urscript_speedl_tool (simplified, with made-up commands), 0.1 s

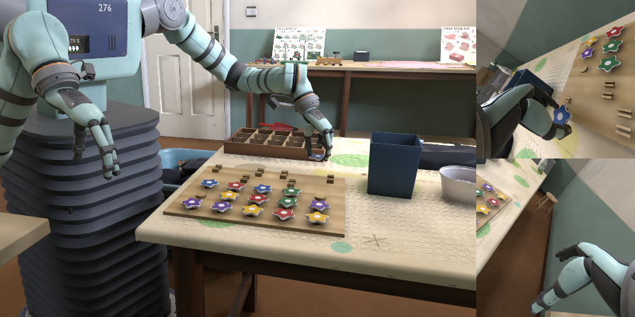R -219 193 545, 0 100 0, 77 0 -64, 81, tips 13 -10 103, 18 89 104, 3 89 105. L 198 300 902, 0 100 0, -67 0 74, 22, tips 13 -15 105, 13 -62 106, 5 -38 53. Base. Camera 364, 0 32 95, 100 0 0

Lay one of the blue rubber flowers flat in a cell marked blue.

right: speedl(in_tool([0.000, 0.000, 0.000, 0.00, 0.00, 0.00]), a=5)
right: rq_move(0)
right: set_thumb([0.000, 0.000, 0.000])
right: set_index([0.000, 0.000, 0.000])
right: set_middle([0.000, 0.000, 0.000])
left: speedl(in_tool([-0.159, 0.135, -0.003, 0.01, 0.00, 0.12]), a=5)
left: rq_move(231)
left: set_thumb([0.000, 0.000, 0.000])
left: set_index([0.000, 0.000, 0.000])
left: set_middle([0.000, 0.000, 0.000])
set_base([0.000, 0.000, 0.00])
